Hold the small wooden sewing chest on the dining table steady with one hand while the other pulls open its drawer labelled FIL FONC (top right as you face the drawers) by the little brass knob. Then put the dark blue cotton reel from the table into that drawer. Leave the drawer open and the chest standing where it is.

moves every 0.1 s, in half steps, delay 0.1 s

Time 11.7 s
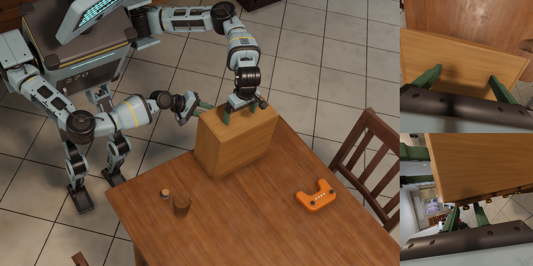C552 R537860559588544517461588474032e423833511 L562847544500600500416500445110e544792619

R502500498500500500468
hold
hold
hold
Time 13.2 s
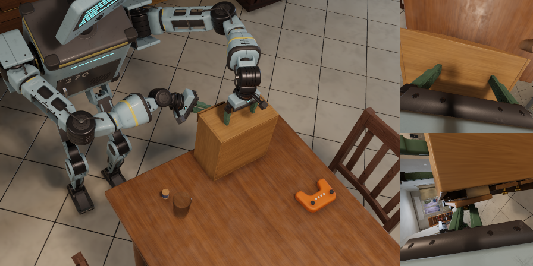C552 R536860562588544517461588474015e422834511 L562847544500600500416500445110e544792618

R497500510
R495500511
R494500513
R492502515
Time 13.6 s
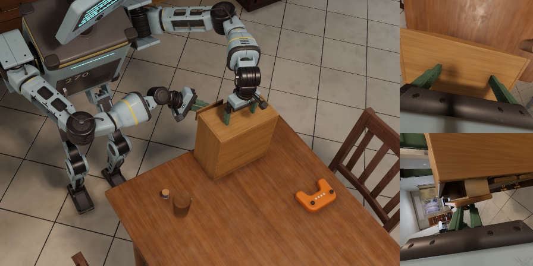C552 R534860564588544517461588474015e422835511 L562847544500600500416500445110e544792619

R490502517e500500500
R490502517
R492500513
R492500513
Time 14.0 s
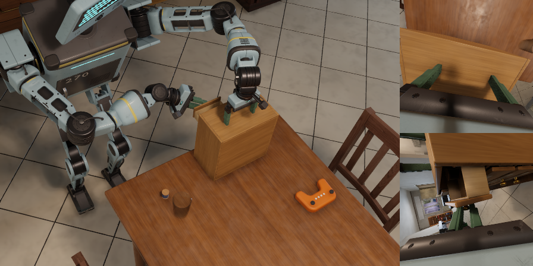C552 R532860568588544517461588474015e422836512 L562847544500600500416500445110e544792618

R492500513
R495500511
R495502509
hold
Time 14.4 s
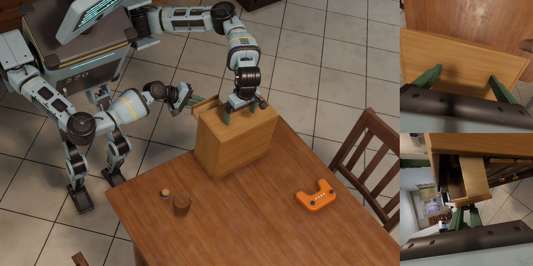C552 R530860571588544517461588474015e422837512 L562847544500600500416500445110e544792619

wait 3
R502502500
hold
hold
R500504504
R497502508
R497502512
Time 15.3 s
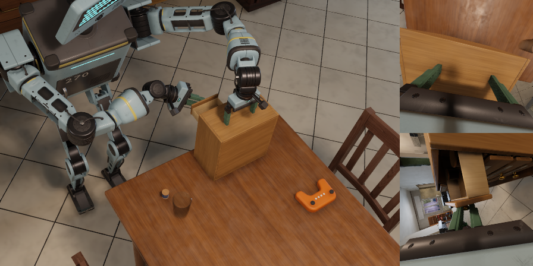C552 R530860571588544517461588474015e422837512 L562847544500600500416500445110e544792619

R497502512
R494502513
R492502513
R493502511
